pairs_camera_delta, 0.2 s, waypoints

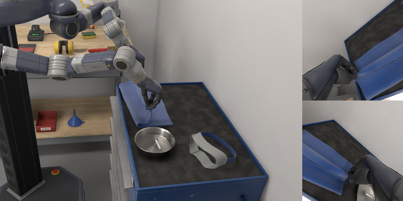R -8 13 1190, -9 84 53, 96 -6 27, 0, tips 16 41 125, 22 52 126, 6 51 126, -12 46 122, -27 48 109. L -76 -133 1416, -11 84 53, -96 4 -28, 0, tips 16 -41 125, 23 -54 127, 5 -53 126, -12 -47 122, -27 -49 110. Camera 740, 8 -84 -53

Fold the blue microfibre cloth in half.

R: position x=+27 y=+23 z=+24 rotation rx=+0.0 ry=+0.9 rz=-0.5 thumb thumb_x=+5 thumb_y=+43 thumb_z=-23 index index_x=-3 index_y=-25 index_z=-12 middle middle_x=-1 middle_y=-12 middle_z=-6 ring ring_x=+0 ring_y=+1 ring_z=+0 little little_x=-1 little_y=+1 little_z=+0 | L: position x=+26 y=+24 z=+24 rotation rx=+0.1 ry=+0.5 rz=-0.8 thumb thumb_x=+5 thumb_y=-41 thumb_z=-23 index index_x=-4 index_y=+25 index_z=-12 middle middle_x=+0 middle_y=+11 middle_z=-6 ring ring_x=+0 ring_y=-1 ring_z=+0 little little_x=+0 little_y=+0 little_z=+0
